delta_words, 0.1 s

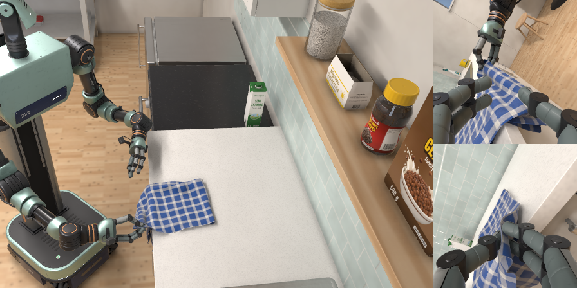R -154 1251 894, 94 14 32, 5 86 -51, 0, tips 0 -6 144, 12 5 145, -12 6 146. L -213 1238 1141, -2 25 -97, -47 85 23, 30, tips 0 24 145, 12 -23 147, -12 -23 147. Camera 2194, 6 68 73, 100 -9 0

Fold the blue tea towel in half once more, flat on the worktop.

R right 0t500513493i500490496m500488495 L left 1 up 2 away 4 tipaway 0 open 1t500500500i500500500m500499500
